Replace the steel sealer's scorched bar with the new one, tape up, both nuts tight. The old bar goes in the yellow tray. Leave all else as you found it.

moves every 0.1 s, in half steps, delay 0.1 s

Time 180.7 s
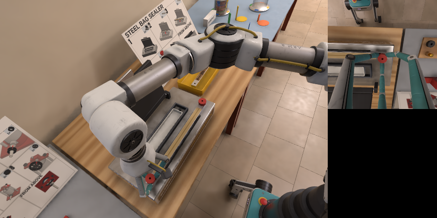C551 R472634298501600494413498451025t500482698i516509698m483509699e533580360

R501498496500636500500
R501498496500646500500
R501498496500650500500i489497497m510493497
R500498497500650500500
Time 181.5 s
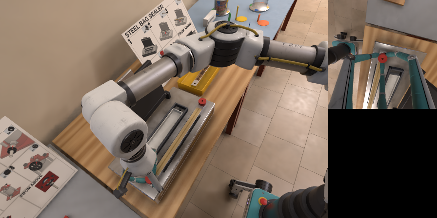C551 R478634296495600498441498581025t500482698i517509698m483509699e533578361

R501498499500650500500
R501498499500650500500i488498496
R501498499501650499500
R501498499501652499500
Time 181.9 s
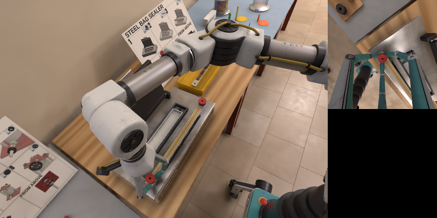C551 R478634293495600503518498598025t500482698i517509698m483509699e533577361

R503496497500652500500e500488497
R503496497500652500500t500509498i486496496m513492495
R503496497500652500500t500506498i489498497m510494496
R503496497500652500500t500507498i488498497m511494496
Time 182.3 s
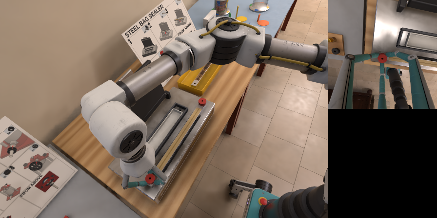C551 R476634290499600505584498554025t500481698i516509698m483509699e533575361

R503496497500652500500i489498497m510495496
R503496497500650500500
R503496497500650500500
R503496497501650499500i488498496m511494496
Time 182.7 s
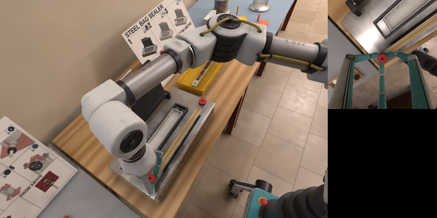C551 R473634290503600504597498475025t500481698i516509698m483509699e534574361

R503496497500652500500t500509498i486496496m513493496
R503496497500652500500t500510497i485495495m515492494
R503496497500652500500t500511497i484495495m516492494
R503496497500652500500t500508497i487496496m514493495
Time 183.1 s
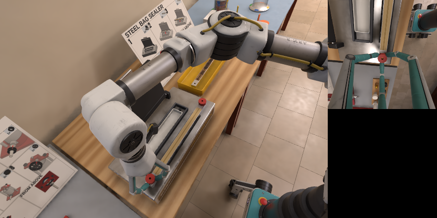C551 R470634292505600501548498412025t500482698i516509698m483508699e534572360

R503496497500652500500t500506498i489497497m512494496
R503496497500628500500t500503499i494498498m506497498
R503496497500584500500t500500501i499500500m500499500
R501496499500518500500t500499500i501500500m499500500
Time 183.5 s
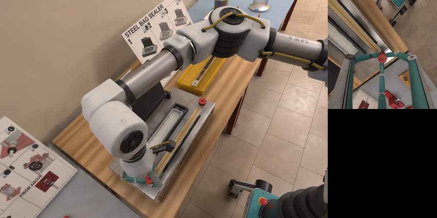C551 R470634295504600497471498404025t500482698i516509698m482509699e534570360

R500496497500448500500t500499500i501501500m499500500
R500498497500396500500t500498500i502501500m499501500
R500500497500366500500t500497500i502502500m499502500
R500500497500354500500t500494500i505503500m497503500
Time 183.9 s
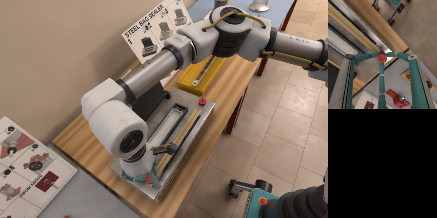C551 R470634295505600497478498402029t500479699i517510699m480509699e534570360

R500498497500350500500m497503500
R501498499500348500500t500496501i504502501
R503498497500348500500m499502500
R501500499501348501500m499501500
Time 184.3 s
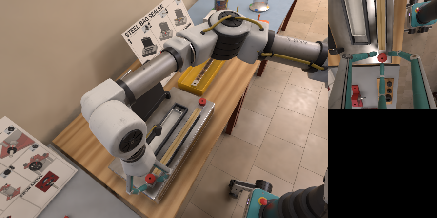C551 R471634292506600501555497416040t500473699i522513699m477513699e534572360

R500498497501348501500
R500498497501348501500
R503498497500348500500
R501500499500350500500
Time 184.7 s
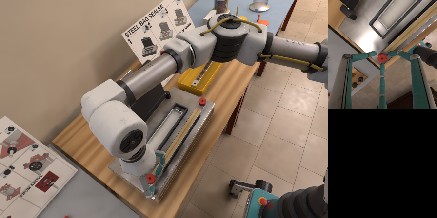C551 R473634290503600505599498483042t500473700i523514700m476514699e533574360

R501498499500350500500
R500498497500350500500
R500498497500348500500
R500498497500348500500
